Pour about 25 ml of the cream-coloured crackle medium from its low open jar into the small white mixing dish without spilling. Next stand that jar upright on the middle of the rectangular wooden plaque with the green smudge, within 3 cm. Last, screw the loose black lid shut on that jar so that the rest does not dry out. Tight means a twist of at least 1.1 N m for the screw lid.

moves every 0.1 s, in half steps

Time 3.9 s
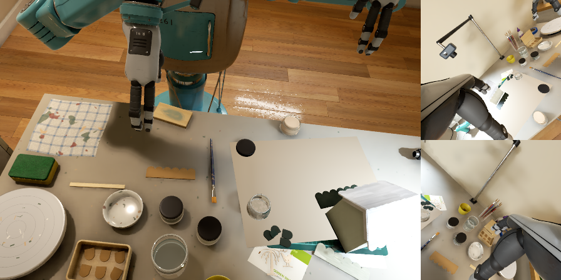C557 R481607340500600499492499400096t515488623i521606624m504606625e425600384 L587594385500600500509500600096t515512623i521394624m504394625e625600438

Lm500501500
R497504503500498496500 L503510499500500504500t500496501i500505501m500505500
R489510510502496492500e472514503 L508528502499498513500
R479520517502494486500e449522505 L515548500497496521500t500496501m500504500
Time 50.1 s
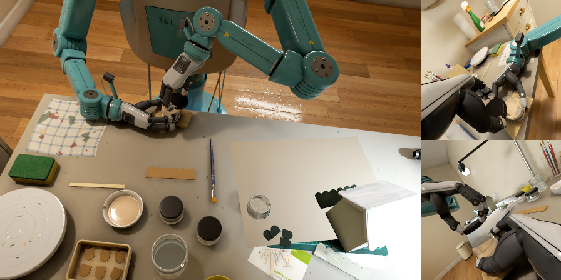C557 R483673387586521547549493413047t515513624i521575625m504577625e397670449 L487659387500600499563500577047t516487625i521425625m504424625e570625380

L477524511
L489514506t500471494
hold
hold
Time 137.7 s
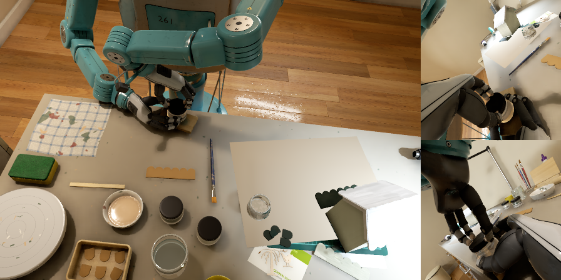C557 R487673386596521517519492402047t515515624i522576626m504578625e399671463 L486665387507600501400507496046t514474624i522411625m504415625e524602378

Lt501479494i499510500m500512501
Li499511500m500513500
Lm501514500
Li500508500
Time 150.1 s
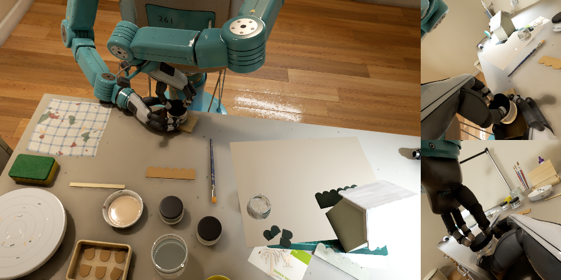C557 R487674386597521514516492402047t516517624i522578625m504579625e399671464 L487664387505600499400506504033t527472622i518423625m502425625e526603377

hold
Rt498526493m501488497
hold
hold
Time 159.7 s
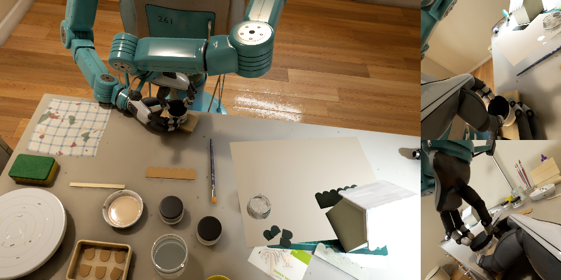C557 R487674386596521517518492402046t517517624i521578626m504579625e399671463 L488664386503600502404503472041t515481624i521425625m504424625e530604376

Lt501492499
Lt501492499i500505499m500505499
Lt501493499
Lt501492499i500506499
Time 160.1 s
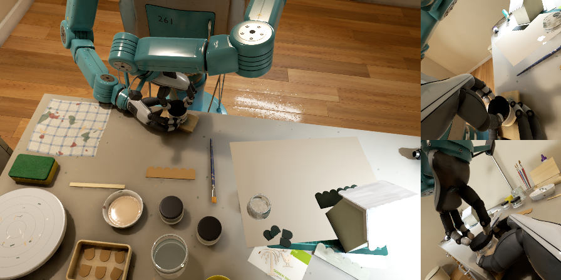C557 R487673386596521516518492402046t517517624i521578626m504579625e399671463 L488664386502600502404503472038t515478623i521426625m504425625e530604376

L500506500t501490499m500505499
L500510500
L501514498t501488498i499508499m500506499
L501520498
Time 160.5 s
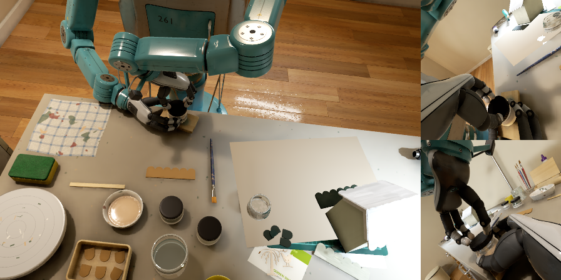C557 R487674386596521516518492402046t517517624i521578626m504579625e399671463 L488664386502600502404503472038t515477624i521426625m504424625e530604376

L501524498t501487497i500510498m500507498
L500528500t502486497
L500530500t502485497i500511498m501508498
Lt502484497i500512498
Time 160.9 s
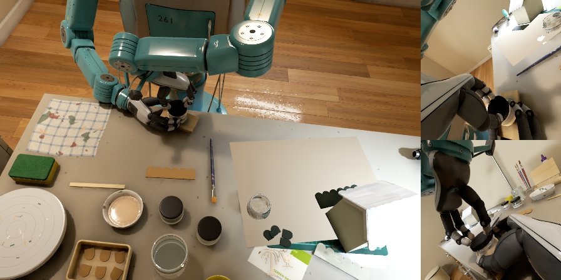C557 R487674386596521516518492402046t517518624i521578626m504580625e399671463 L488664386502600502404503472038t515477623i521425625m504424625e530604376

L501530498501500498500t502483496
Lt502482496i499513498m500509498
Lt502481496i499514498
Lt502480495i500515497m501510498
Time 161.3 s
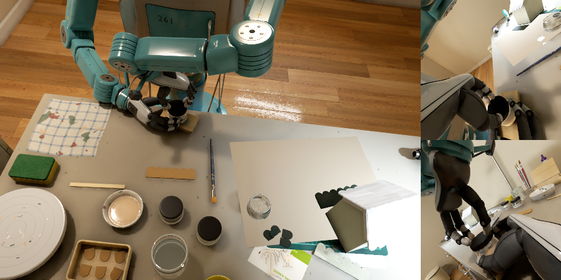C557 R487674386596521516518492402046t517518624i521578626m504580625e399671463 L488664385502600502404503472037t514477623i521425625m503424625e530604376

L500530500501508498500t503479495
R502502501 L500530500500516500500t503478494i500516496
L499530497500520500500
R501502503 L499530497503520499500
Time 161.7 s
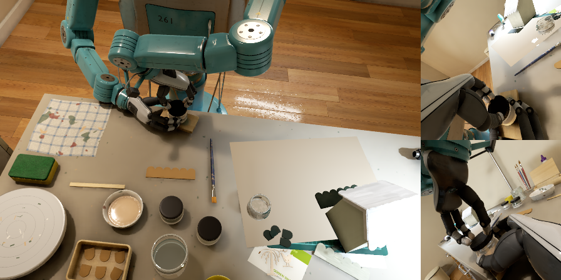C557 R487674386596521516518492402046t517518624i521579626m504580625e399671463 L488664386502600501402502480037t518477623i521425625m503424625e530604376

L500530496501514498500
hold
Ri500480496m499488497 L503530495500504500500
hold
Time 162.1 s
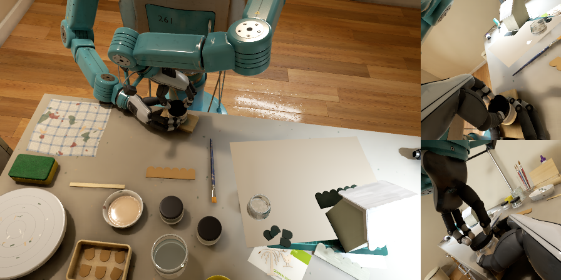C557 R487674386597521516518492402046t517518624i521579626m504580625e399671463 L488664386502600501401503485037t519476623i520424625m503424625e529604376

hold
L500530496501510498500
L500530496500520500500
R501502503 L500530496500524500500
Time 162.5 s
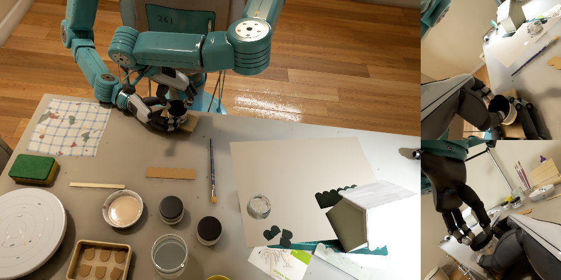C557 R487674386597521516518492402046t517518624i521579626m503580625e399671463 L488664386502600501401503490037t521476623i520424625m503424625e529603376

R503502503 L501530494500522500500
L499530493500516500500
hold
hold
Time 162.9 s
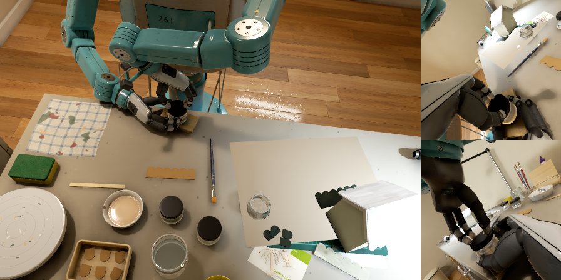C557 R487674386597521515517492402046t517519624i521580626m503580625e399671463 L488664386503600501400503499037t523476623i519424625m502424625e528603376

L499530493500512500500
R502502505 L499530493500522500500
L499530493502526501500
L499530493502524501500
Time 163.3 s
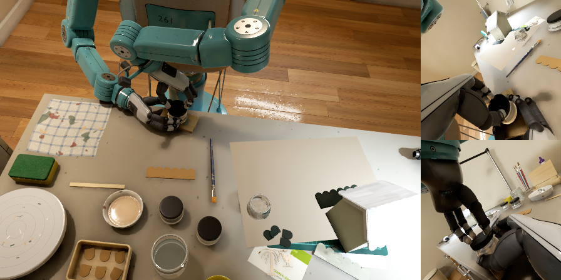C557 R487674386597521514516491402047t517519624i521580626m503581625e399671464 L488664387503600501400503508036t525475623i519423625m502424625e528602377

L497530492500518500500
hold
hold
R504502506 L497530492501508503500
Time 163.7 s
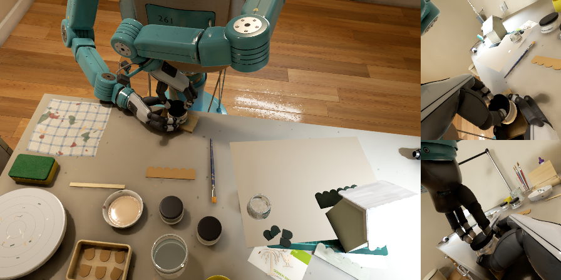C557 R487674386597521514516491402047t518519624i521580625m503581625e399671464 L488664387503600500401503514037t526475623i518423625m502424625e528602377

R503502508 L497530492501512503500
R505502509 L497530492501514503500
R505502509t500525493m501487498 L497530492501514503500
hold
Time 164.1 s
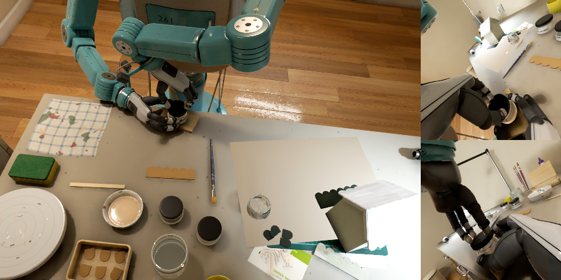C557 R487673386597521513515491402047t518520624i521581625m503581625e399671464 L488664387502600501402502518036t527475622i518423625m502424625e528601377

hold
R507502510 L495530491501510503500
R506502511 L495530491501514503500
L493530490501516503500
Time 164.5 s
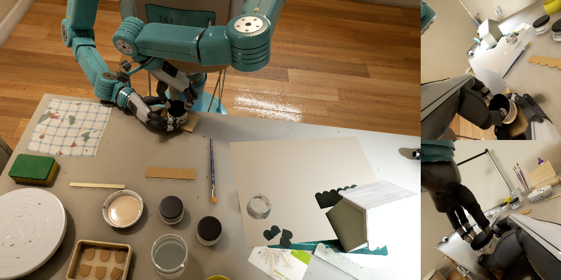C557 R487674386597521513515491402047t517520624i521581625m503582625e399671464 L488664387503600501402502521036t527475622i518423625m502424625e528601377

L493530490501514503500
R508502512 L493530492501512503500
L494530493
hold
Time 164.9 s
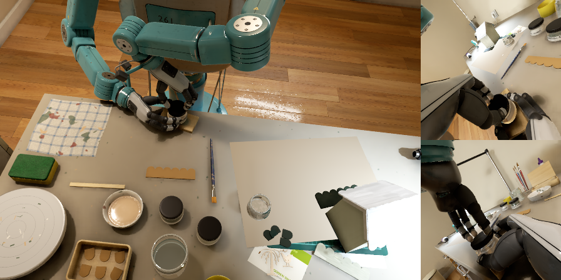C557 R487673386597521513515491402047t517520624i521582625m503582625e399671465 L488664387503600501403502525036t527474622i518423625m502424625e528601377

R508502510t499523494i500477496
hold
hold
L493530492500508504500
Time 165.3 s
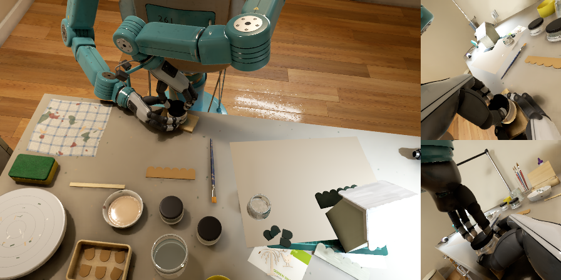C557 R487673386597521513515492401047t517520624i521582625m503582625e399671465 L488664387503600501403502525036t527474622i518423625m502424625e528601377

R510502511
L492532494500508504500
R512502512
hold
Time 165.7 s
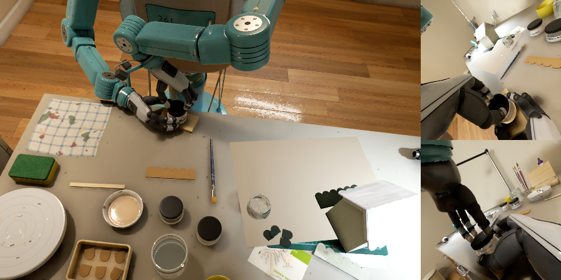C557 R487673386597521513515492401047t517520624i521581625m503582625e399671465 L487664387503600501403502526036t527474622i518422625m502423625e528601377

L492532494502508505500
hold
hold
L490530493500508504500
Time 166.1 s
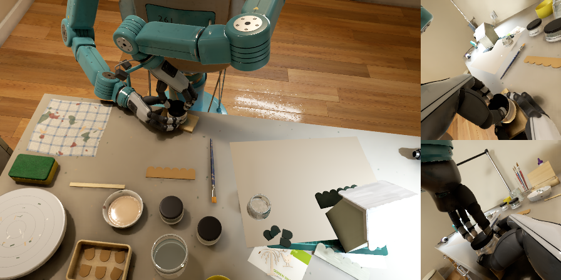C557 R487673386597521513515492401047t517520624i521581625m503582625e399671465 L487664387503600501404502526036t527473622i518422625m502423625e528601377

R515502511 L489530495500510504500
L489530495
R516502512 L489530495502510505500
hold
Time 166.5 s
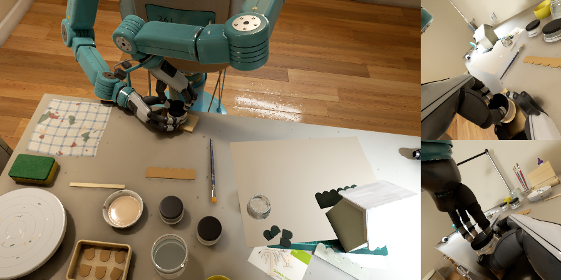C557 R487673386597521513515492401047t517520624i521581625m503582625e399671465 L487664387503600501404503528036t528472622i518420625m501421625e527601377

hold
R516502514 L490530493502510505500e503524499
L490532493502512505500e503530499
R513502515 L490532493501514507500e504524500
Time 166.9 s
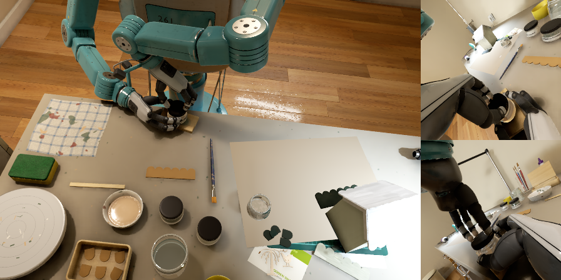C557 R487673386597521513515492402047t517521624i522581625m503583625e399671465 L487664387504600501405503530036t527472622i518420625m501421625e527603377

Le503518499
L490532493501510507500
R511504514
hold
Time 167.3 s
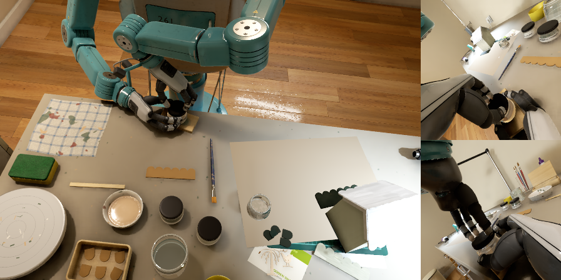C557 R487673387597521513515491402046t517521624i522581625m503583625e399671465 L487664387503600501406503533036t527472622i518420625m501421625e528603377

hold
R509504509 L493526497499498506500t496487497i502520497m502512497
R505502504 L495520497500486504500t494498501i502513499m502508499e502504501
R504502500 L499512497500482504500t493509502i502505500m502502499e504498500
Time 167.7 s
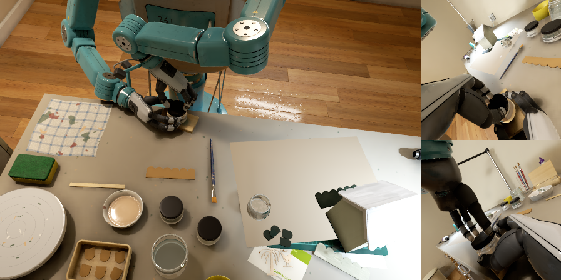C557 R487673386597521514516492402046t517521624i522581625m503583625e399671464 L487664387503600500404503527036t526472622i518421625m501422625e527603377

R503502497 L501504498500480504500t492513502i502501500m502500500e507494499
R503502497t501525493i498479496m501486498 L501498498501486503500t490514502
R503502499 L498492499502492501500t489512501i502500500m502500500
L500492500502496501500t495503500i502501501m502500500
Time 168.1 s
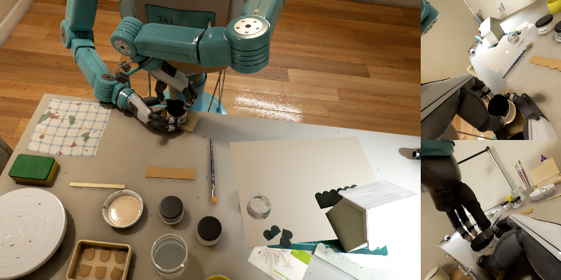C557 R487673386596521516518492402046t517518624i522578625m503580625e399671463 L487663386502600501401501516050t516486625i520421625m503421625e528602377

Lt499499500
Rt501528493i499482497m501489499
hold
Lt501499500
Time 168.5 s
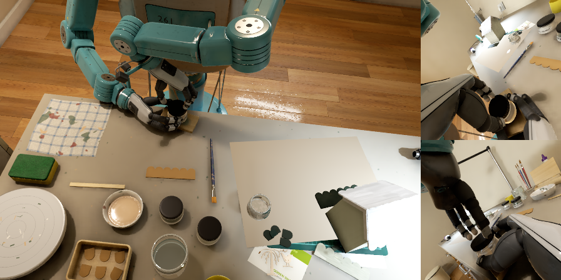C557 R487673386596521517519492402046t517518624i522578626m504580625e399671463 L487662386501600501401501515049t514485625i521422626m505421625e528601376

Rt500514498i499491499m500494499 L500500500500492500500t501503500i500496500m499496500e500494500
Rt500499500i499500500m500500499 L501498498500480500500e498494499
Ri500501500m500501500 L502498496499470497500m500497500
Rt500499500i500501500m500501500 L503498497499466497500
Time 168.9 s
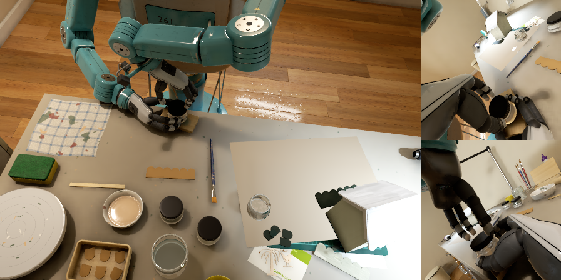C557 R487673386596521517519492402050t517516624i522580626m504581625e399671463 L487662386502600501400502503055t515488625i521419626m504418625e528601376

R500502500t500499500i500502500m500502500 L503498499501466498500
Rt500498500i500502500m500503500 L503498499500466500500
Rt499490500i500508500m500509500 L502498496500466500500
Rt498486500i500512500m500512500 L502496496501466498500
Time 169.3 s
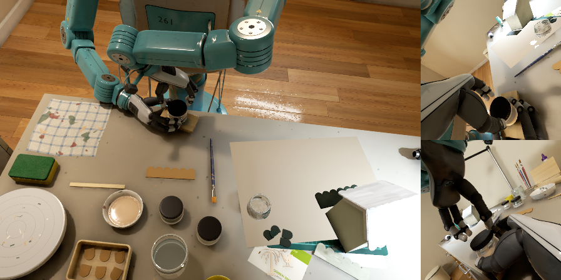C557 R487674386596521517519492402058t517512624i522584626m504586625e399671463 L488661385502600501403502478055t515488625i521418626m504418625e530602376

Ri499509500m500508500 L501498498501474498500
Rm500502500
Rt500498500
L500502500500500500500
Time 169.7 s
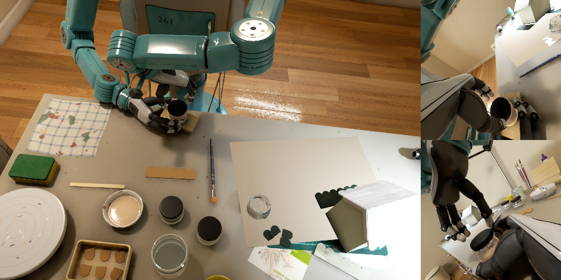C557 R487674386596521517519492402077t515501624i521593626m504593625e399671463 L488661385503600502406503467055t515488625i521418626m504418625e530602376

hold
hold
R504500500t500501500 L500500500
R509500500
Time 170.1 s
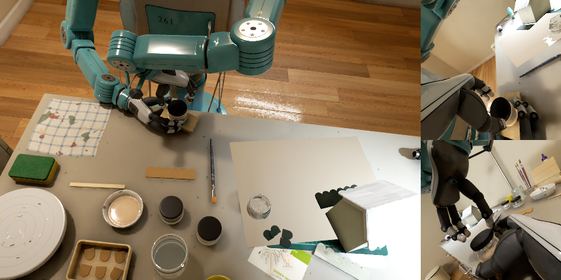C557 R488674386596521517519492402077t515501625i521593626m504593625e399671463 L488661385503600502406503466055t515488625i521418626m504418625e530602376

R513502501
R513502501
R511502501
R511500501
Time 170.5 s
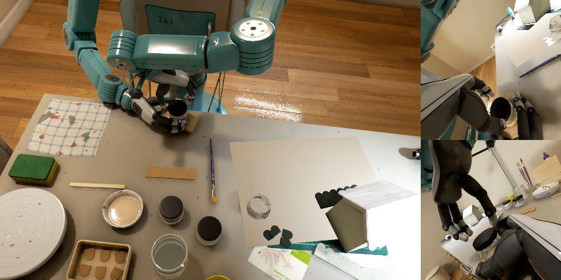C557 R490674386596521517519492402076t515501624i521593626m504593625e401672462 L488661385503600502406503467055t515488625i521418626m504418625e530602376

R512500503
R512500503
R512502503
R508502502
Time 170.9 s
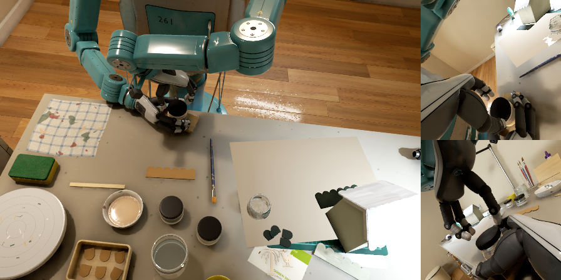C557 R493674387596521517519492402076t515501624i521593626m504593625e403673462 L488661385503600502406503467055t515488625i521418626m504418625e530602376

hold
hold
Ri500502500
Rt500505500i500497500m501495500
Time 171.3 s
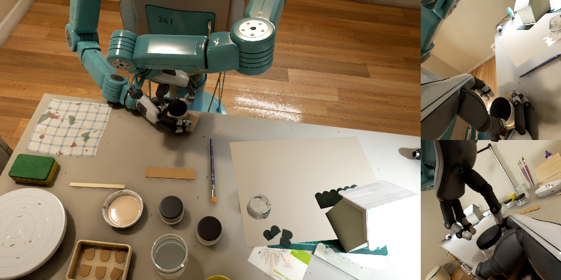C557 R493674387596521517519492402077t515501624i521593626m504593625e403673462 L488661385503600502406503467055t515488625i521418626m504418625e530602376

Ri500497500
Rm500495500
Rt500504500i500497500m500495500
Rt500504500m500495500
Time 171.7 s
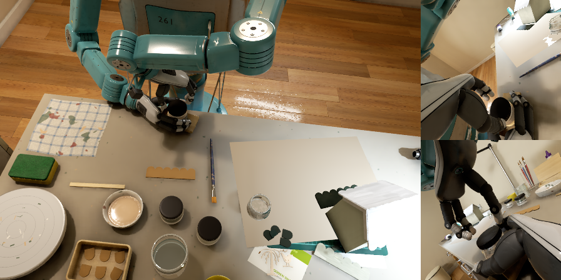C557 R493674387596521517519492402067t516506624i521590626m504586625e403673462 L488661385503600502406503467055t515488625i521418626m504418625e530602376

Rt500504500i500497500m500495500
Rt499504500i500497500m500495500
Rt499504500m500495500
Rt500504500i500497500m500495500
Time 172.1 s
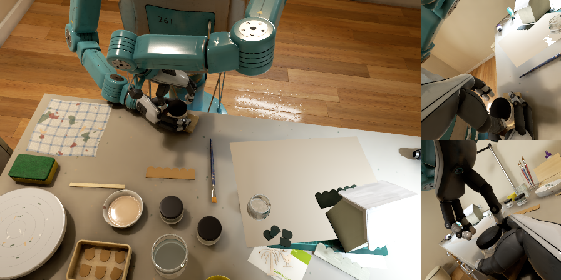C557 R493674387596521517519492402057t515511624i521586626m504580626e403673462 L488661385503600502406503467055t515488625i521418626m504418625e530602376

Rt500504500i500497500m500495500
Rt500504500i500497500m500495500
Rt500504500i500496500m500495500
Rt500504500m500495500
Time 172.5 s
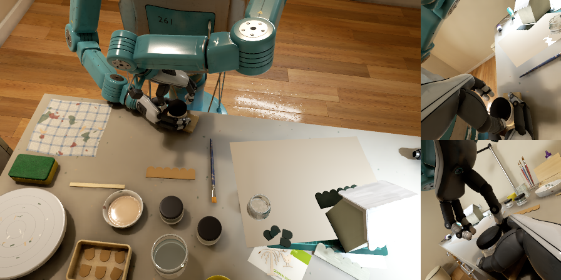C557 R493674387596521517519492402047t515516625i521582626m504574626e403673462 L488661385503600502406503467055t515488625i521418626m504418625e530602376

Rt500504500i500496500m500495500
Rt500504500i500495500m500494500
Rt500504500i500494500m500494500
Rt500499500i500494500m500500499
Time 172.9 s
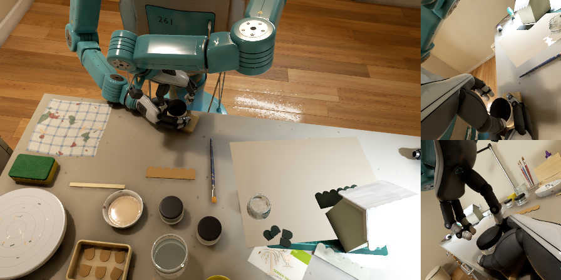C557 R493674387596521517519492402037t515520625i521576626m504568626e403673462 L488661385503600502406503467055t515488625i521418626m504418625e530602376

Ri500493500
Ri500493500
Ri500493500
Ri500493500
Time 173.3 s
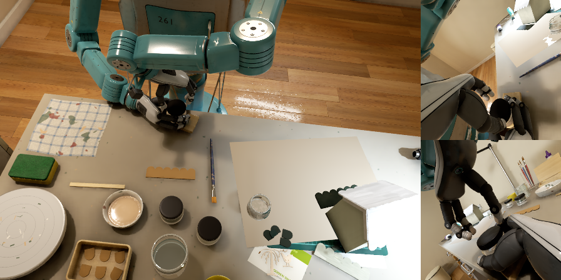C557 R493674387596521517519492402035t515518625i521568626m504569625e403673462 L488661385503600502406503467055t515488625i521418626m504418625e530602376

Ri500493500
Rt500508499i500495498m500499500
Rt501519496i500491496m500496499
Rt502529493i500486495m500492498
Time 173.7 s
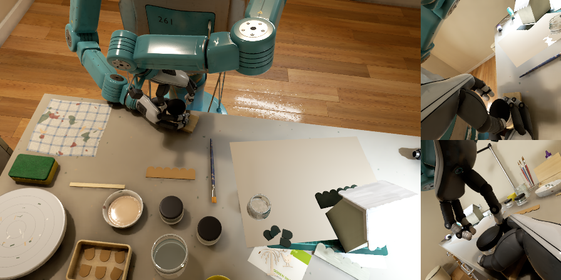C557 R493674387596521517519492402029t515522624i521563625m504568625e403673462 L488661385503600502406503467055t515488625i521418626m504418625e530602376

Rt502523494m500494498
Rt502514497i499489497m500497499
hold
hold
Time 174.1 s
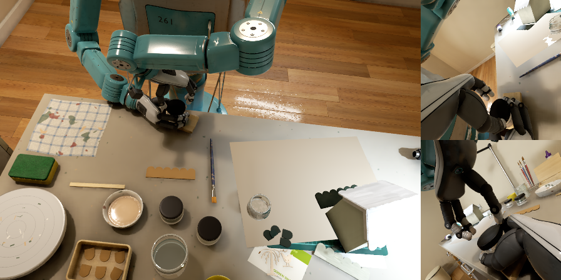C557 R493674387596521517519492402024t515525623i521563624m504566624e403673462 L488661385503600502406503467055t515488625i521418626m504418625e530602376

hold
hold
hold
hold
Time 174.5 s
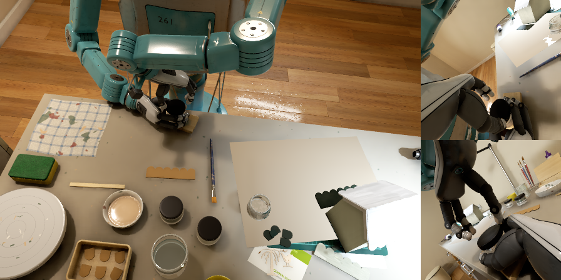C557 R493674387596521517519492402024t515525623i521563624m504566624e403673462 L488661385503600502406503467055t515488625i521418626m504418625e530602376

hold
Rt501511498i500492498m500498499 L500500500500494500500t500503500i500497500m500498500
Rt500504500i500497500m500499500 L500500500500490500500
Rt500499500i500501500m500501500 L502500501500488500500
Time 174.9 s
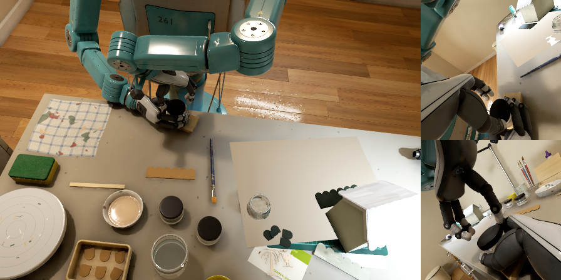C557 R493674387596521517519492402026t515524624i521563625m504566624e403673462 L488661385503600502407503463059t515490625i521416626m504416625e531602376

Rt500499500m500502500 L502500501500488500500
Rt500499500i500501500m500502500 L500500500500488500500
Rt500499500i500502500m500503500 L500500500500488500500
R494500499t500495500i500507500m500507500 L500500500500486500500
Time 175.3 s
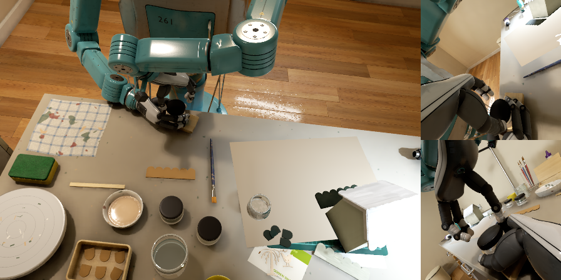C557 R493674387596521517519492402031t515522624i521566625m504569624e403673462 L488661385502600502411503455060t515491625i521416626m504416625e532603375

R486498496t500487500i500518500m500513501 L500500500500488500500
R480498495t500483501i500522500m500517501 L500500500500488500500
R478498496t500485500i500517500m500515500 L500500500500488500500
R479498497t500493500i500508500m500509500
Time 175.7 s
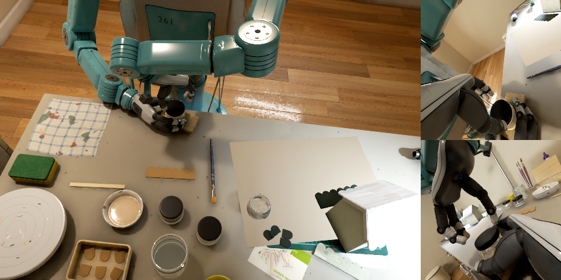C557 R489674386596521517519492402066t515506624i521588625m504586625e400672462 L488661385502600502415503447060t515491625i521416626m504416625e533603375

R484500497
R492500498
hold
hold
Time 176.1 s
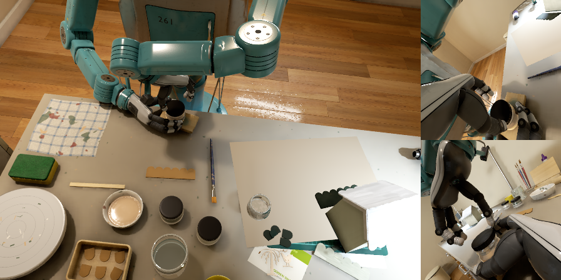C557 R487674386596521517519492402072t515503624i521590625m504590625e399671462 L488661385502600502416503446060t515491625i521416626m504416625e533603375

hold
R500500500
L500498500
hold
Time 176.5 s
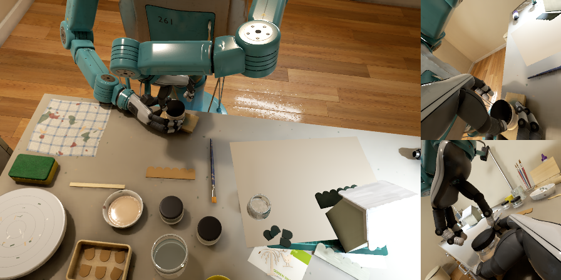C557 R487674386596521517519492402072t515503624i521590625m504590625e399671462 L488661385502600502416503446060t515491625i521416626m504416625e533603375

hold
hold
R495500497t500506500i500494500m500495500 L496504500
R491500496 L492508498
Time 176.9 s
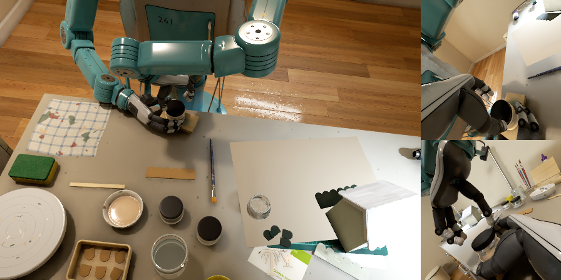C557 R487674386596521517519492402069t515505624i521589625m504589625e399671462 L488661385502600502416503446060t515491625i521416626m504416625e532603375

R491500496t500502500i500499500m500499500 L494510499
Rt500507500i500497500m500498500 L498508499
Rt500501500i500499500
Rt500504500i500496500
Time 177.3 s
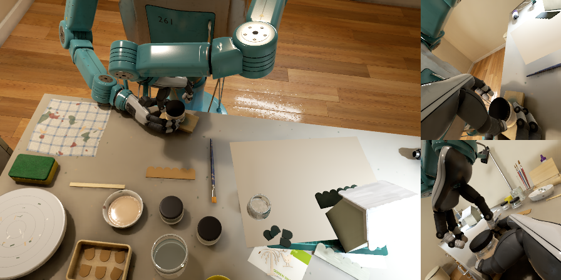C557 R486674385596521517519492402059t515511624i521584625m504585625e398671462 L487663385502600502416503446060t515491625i521416626m504416625e532604375

Rt500498500i500501500
Ri500501500
Ri500501500
Rt500505500i500495500m500495500
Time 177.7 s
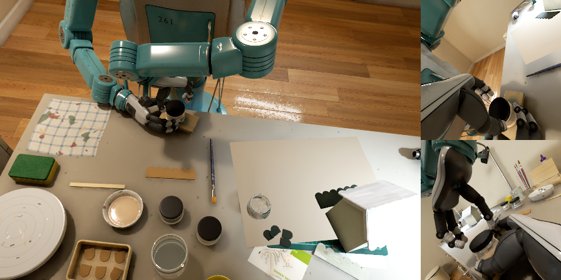C557 R486674385596521517519492402060t515510624i521584625m504584625e398671462 L487663385502600502416503446060t515491625i521416626m504416625e532604375

L500502500
Rt500505500i500495500m500495500 L500504500
Rt500504500i500495500m500495500 L500504500
Rt500499500i500495500m499500500 L500504500
